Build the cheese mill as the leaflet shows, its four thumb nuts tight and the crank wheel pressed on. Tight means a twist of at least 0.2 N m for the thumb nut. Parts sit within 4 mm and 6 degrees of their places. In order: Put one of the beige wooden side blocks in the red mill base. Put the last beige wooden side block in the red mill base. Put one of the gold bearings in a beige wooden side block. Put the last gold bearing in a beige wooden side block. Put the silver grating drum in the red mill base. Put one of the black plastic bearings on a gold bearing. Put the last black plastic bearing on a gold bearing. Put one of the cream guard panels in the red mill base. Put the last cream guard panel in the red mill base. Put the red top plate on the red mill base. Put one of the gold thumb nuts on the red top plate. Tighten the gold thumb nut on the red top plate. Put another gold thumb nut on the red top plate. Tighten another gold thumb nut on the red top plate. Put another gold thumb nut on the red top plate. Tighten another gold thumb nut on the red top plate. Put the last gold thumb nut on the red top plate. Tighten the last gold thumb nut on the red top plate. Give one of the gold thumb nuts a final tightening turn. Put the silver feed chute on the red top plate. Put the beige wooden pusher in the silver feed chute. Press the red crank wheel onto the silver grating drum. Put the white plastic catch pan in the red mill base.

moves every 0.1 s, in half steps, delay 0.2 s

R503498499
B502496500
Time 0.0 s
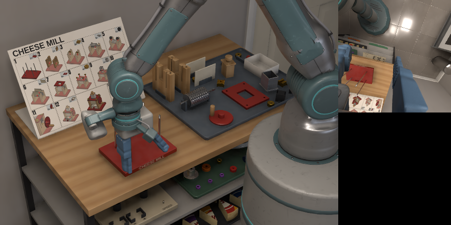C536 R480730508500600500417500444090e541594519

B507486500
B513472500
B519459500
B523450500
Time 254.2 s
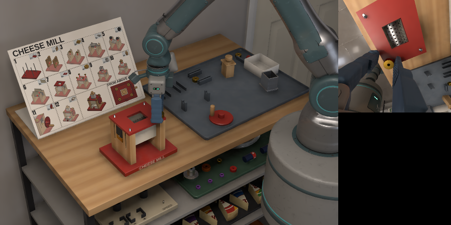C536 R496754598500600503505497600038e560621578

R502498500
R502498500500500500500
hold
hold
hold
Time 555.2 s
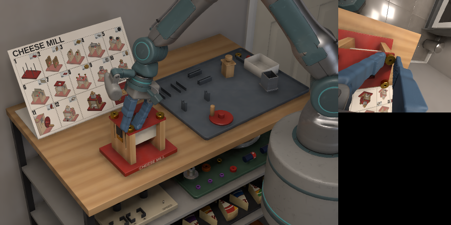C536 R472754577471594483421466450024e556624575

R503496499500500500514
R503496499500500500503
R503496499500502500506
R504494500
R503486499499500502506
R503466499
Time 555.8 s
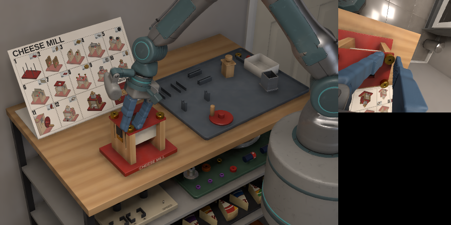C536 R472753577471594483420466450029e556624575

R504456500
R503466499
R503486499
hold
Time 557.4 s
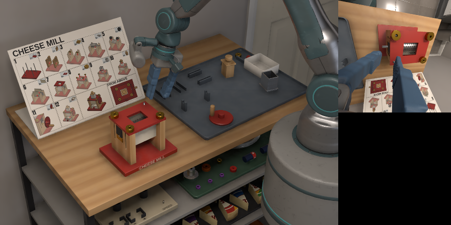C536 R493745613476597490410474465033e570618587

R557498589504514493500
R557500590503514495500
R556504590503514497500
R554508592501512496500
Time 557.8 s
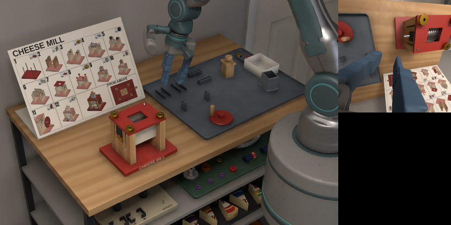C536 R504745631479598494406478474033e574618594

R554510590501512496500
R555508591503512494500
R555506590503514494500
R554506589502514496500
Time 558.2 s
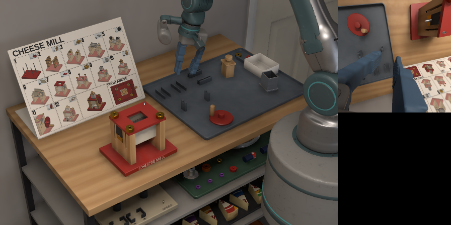C536 R515748650481598495403481483033e577620603

R554506591502512496500
R554506592502512496500
R554506589500512496500
R554506588500512496500
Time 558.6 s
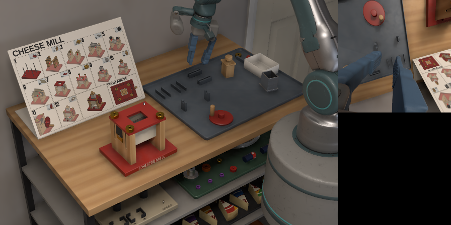C536 R526749670483599497402483492033e579624612

R553506586502512496500
R555506587502514496500
R557506586502514496500
R555508587502512496500
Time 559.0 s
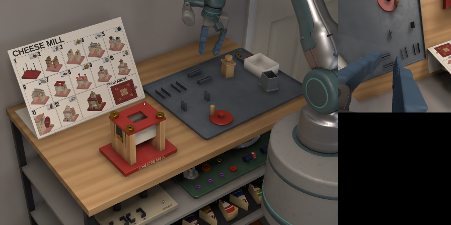C536 R537751688486599498401486501033e583629622

R553508588502512496500
R555508589502512496500
R557506590504512496500
R556506587503512496500
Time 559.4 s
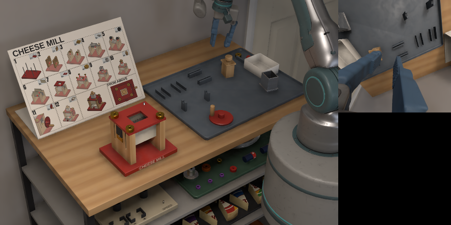C536 R548753707488599499401488509033e586637633

R555508583501512496500
R552516580502510498500
R550524580502508498500
R549534580
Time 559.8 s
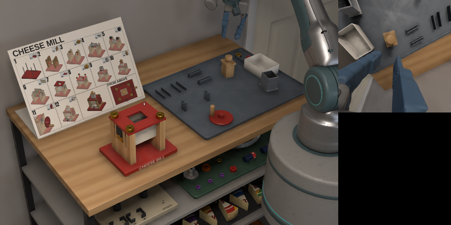C536 R560755725491600501402491517033e590647643

R545540576
R538534561
R526524541
R513516520
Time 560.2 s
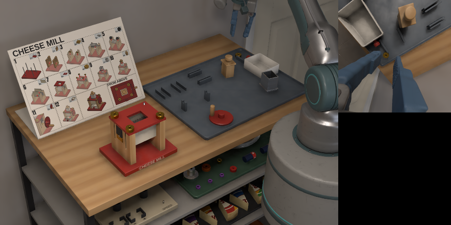C536 R569763741491600500402491519033e594663654

R501518504
R498526498
R497538497
R500544498
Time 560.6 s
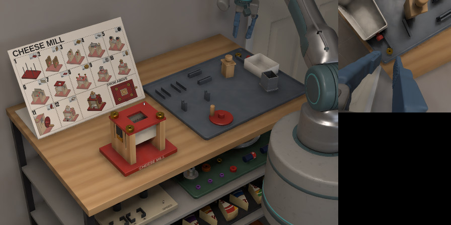C536 R571768744491600501402491519033e595669656

R499540496
R501532496
R501522494
R501510496
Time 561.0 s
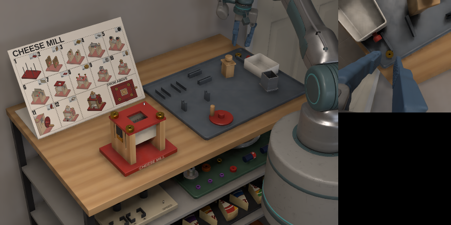C536 R571777744491600501402491519033e595673658

hold
hold
hold
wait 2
R497496495
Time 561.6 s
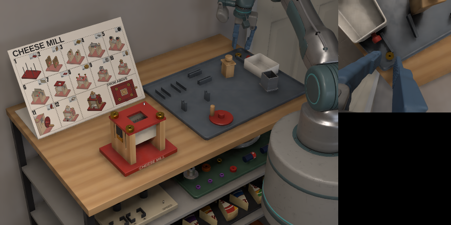C536 R571779744491600501402491519033e595674658

hold
R497496495
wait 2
R499498496
R500502498
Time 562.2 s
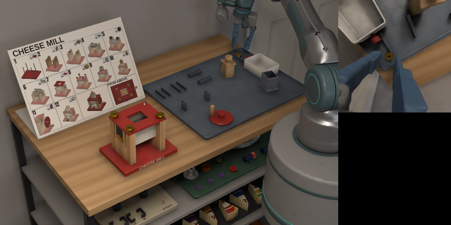C536 R571779744491600501402491519033e594673658

R500506498
R498508498
R497508497
R497510497
R499510496
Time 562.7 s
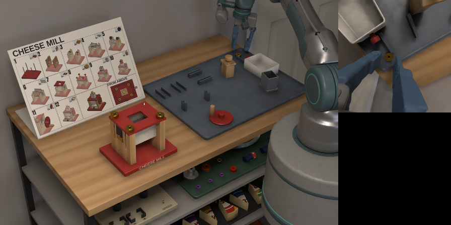C536 R570781744491600501402491519033e594675659

R500510498
R500508498
R500510498
R499510496
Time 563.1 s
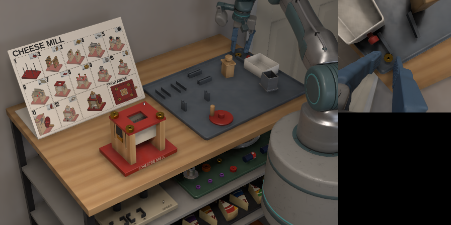C536 R570783744491600501402491519033e594677659

R499510496
R499508496
R501508496
R501508496
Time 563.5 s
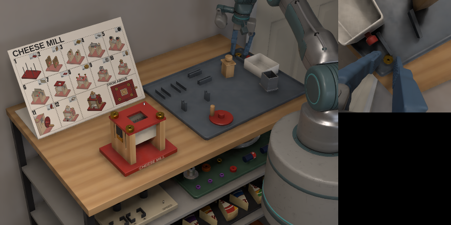C536 R570786744491600501402491519033e594679660

R499508496
R499506496
hold
hold
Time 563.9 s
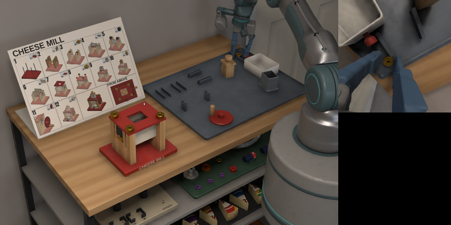C536 R570788744491600501402491519033e594680660

hold
R500498498
hold
R499500496
hold
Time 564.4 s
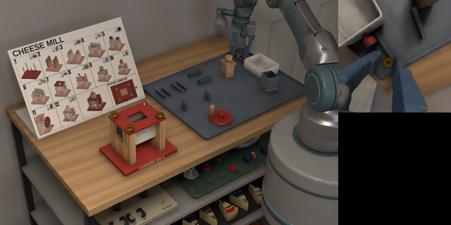C536 R570789744491600501402491519033e594680660

R501498496
R502498498
hold
R499500496
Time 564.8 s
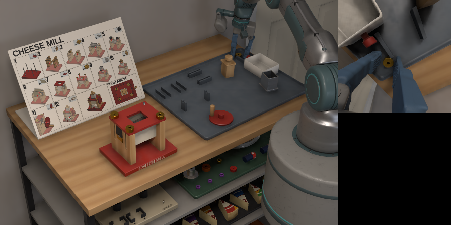C536 R570789744491600501402491519033e594680660

hold
R499496496
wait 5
R500498498500500500494
hold
hold
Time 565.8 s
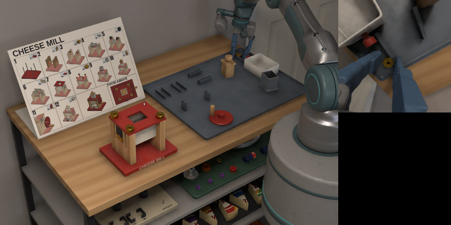C536 R570789744491600501402491519029e594680660

hold
R499496496502500500473
hold
hold
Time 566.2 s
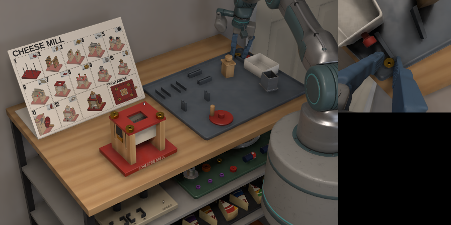C536 R570789744491600501402491519024e594680660

hold
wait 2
R502474498
R500452500
R500440500
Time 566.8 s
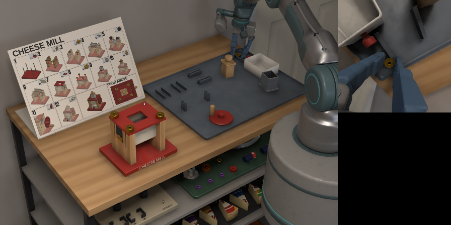C536 R570788744491600502402491519024e594679660

R497442497498496500500
R497442495498490500500
R496440493500484500500
R496444491500482500500
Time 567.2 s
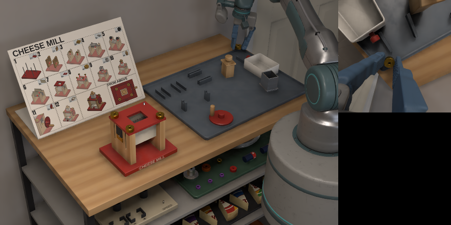C536 R570776744491600501402491516024e594673658

R494446491500482500500
R490462487500482500500
R486476479500478500500
R480484467500472500500
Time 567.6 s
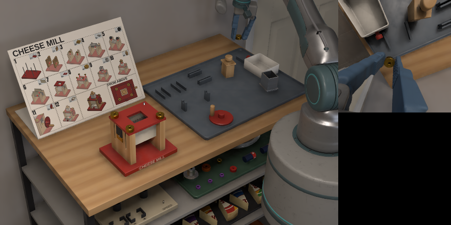C536 R569766743491600500400491503024e594667656

R475478458500466500500
R474476453500462500500
R471476453500460500500
R472478454498460500500
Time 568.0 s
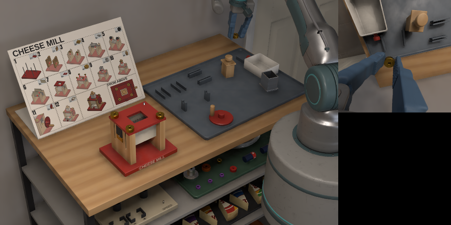C536 R564763736491600499403491480024e592660652

R473478454498460500500
R471478454500460500500
R469478455500460500500
R470478453498462499500
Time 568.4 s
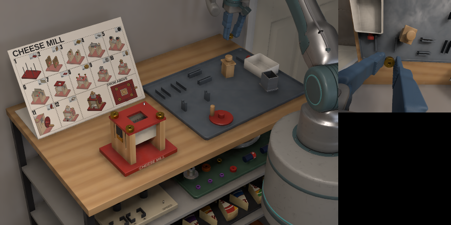C536 R558759727492600496413491452024e589653647

R470478454498462499500
R470482452500460500500
R471484450500460500500
R472486448500460500500
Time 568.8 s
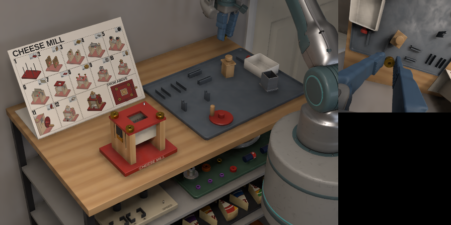C536 R552755718494600494430491429024e585647642

R471484448500460500500
R471486447500462500500
R469486446498462501500
R469488446498460501500
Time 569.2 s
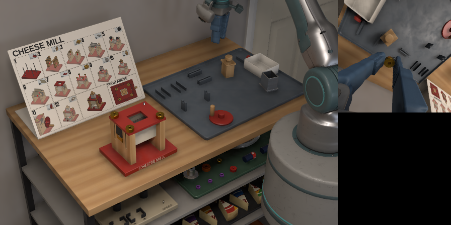C536 R546753707496600493453492412024e582642636

R467488447499460498500
R468488448499462498500
R471488448500462500500
R473488449498460500500
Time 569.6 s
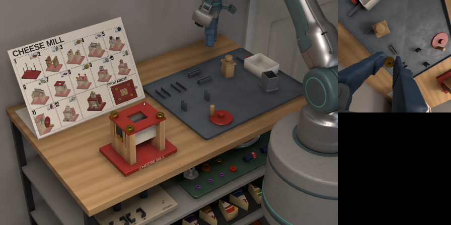C536 R539751697499600492479492403024e579637630

R471486450500460500500
R469488449500460500500
R471488449500462500500
R471488448498462500500
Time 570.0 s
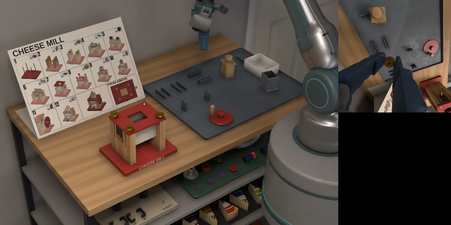C536 R533749686501600492508492401024e576634624

R470488450498460502500
R471486450500460502500
R473486449500460500500
R473488450500462500500
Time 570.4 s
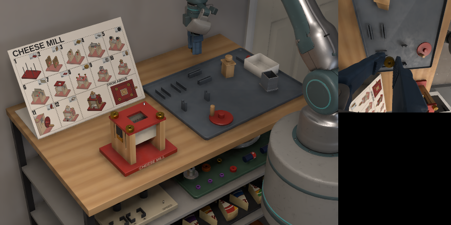C536 R526747676503600492536491407024e573630618

R471490452500462500500
R472492451500460500500
R471492452498460499500
R471494452497462500500
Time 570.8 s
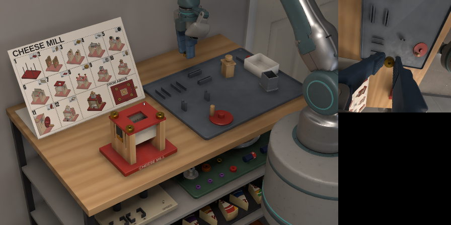C536 R520745666506600494561492421024e570628612

R472496453499462502500
R472494454500460500500
R473492455500460500500
R472492454500460500500
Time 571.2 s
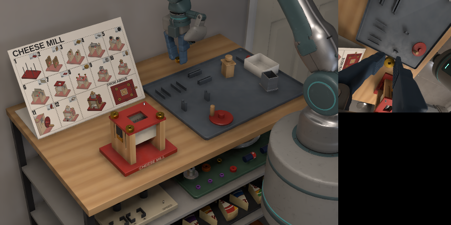C536 R514745656507600495581491442024e567627607

R473494456498464501500
R483494470499478503500
R497496488
hold
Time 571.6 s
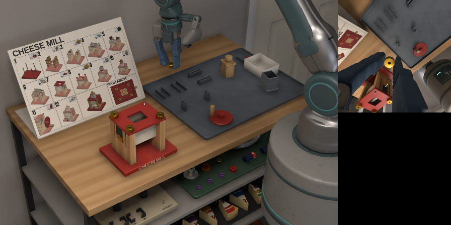C536 R508744648508600497592491463024e565626602

R504498500500500500500
hold
R500498496500496500500
R489496481500484500500
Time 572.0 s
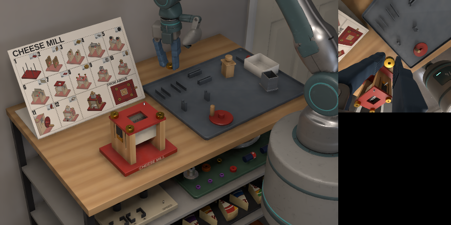C536 R508744648508600497593491463024e565626602

R478494464500470500500
R472494453502462499500
R472494450500460500500
R472494451500460500500
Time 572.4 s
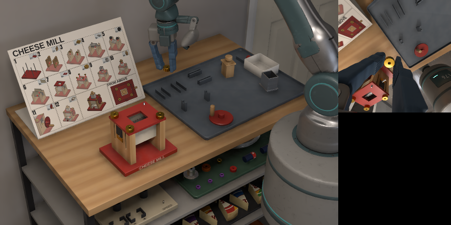C536 R504744642509600499598491481024e563625598

R472494452498462500500
R474494454498462502500
R478496458500460502500
R478498461500460500500
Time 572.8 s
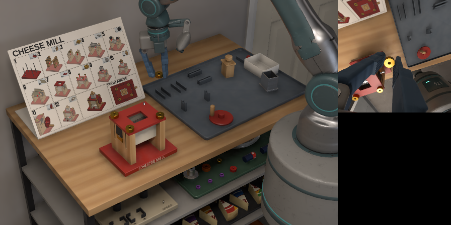C536 R498743632509600501599491509024e561625593

R477502461500460500500
R478506461500460500500
R478506460499462502500
R478504462499462502500
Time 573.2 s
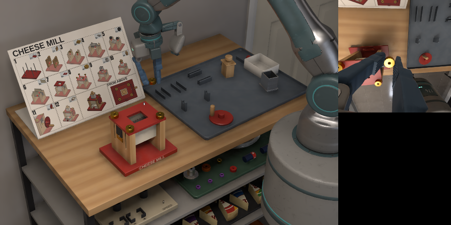C536 R492744624509600504592491538024e558625589

R477506463499462502500
R483516468500460500500
R487524475500462500500
R492524484499468502500
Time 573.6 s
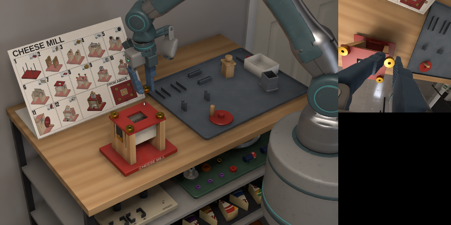C536 R487746616507600506578491562024e555626586

R496518489499478502500
R500510494499488501500
hold
hold
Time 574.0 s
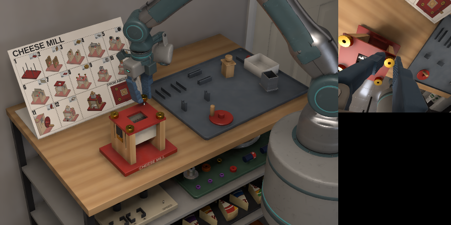C536 R486751614506600506566492575024e553628585

hold
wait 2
R507496502
R507496502501500499500
hold
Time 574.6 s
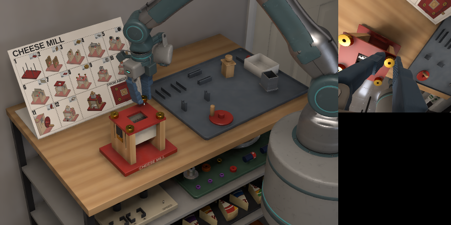C536 R486751614506600506566492575024e553628585

hold
hold
R503500500
R503504500
R504508499
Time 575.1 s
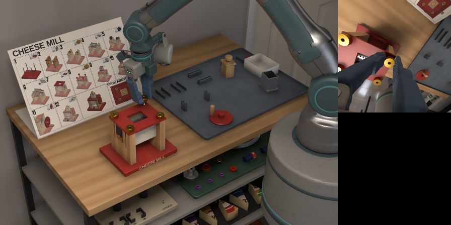C536 R486751614506600507566491575024e553628585

R504508499
hold
hold
hold
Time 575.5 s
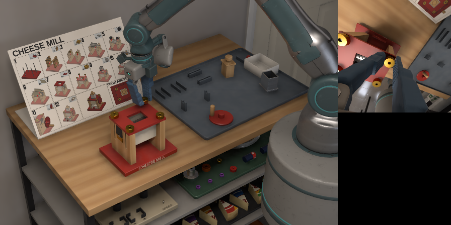C536 R486753614506600507566491575024e552629585

hold
R501498499
R501500499
R503500500
R503500500
hold
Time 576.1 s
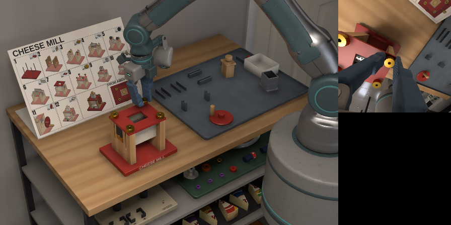C536 R486753614506600507566491575024e552629585

R504500499
hold
R503500500
R501500499
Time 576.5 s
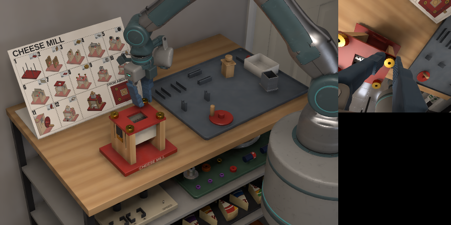C536 R486754614506600507566491575024e552629585

hold
hold
R504500499499508501500
R506500497499524501500
R506500497500536500500
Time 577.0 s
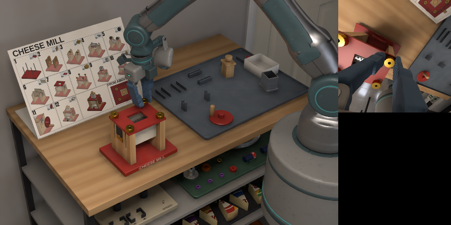C536 R486754614506600506567491573024e552629586

R507498495500542500500
R507498495500542500500
R506500495500542500500
R505500496500540500500
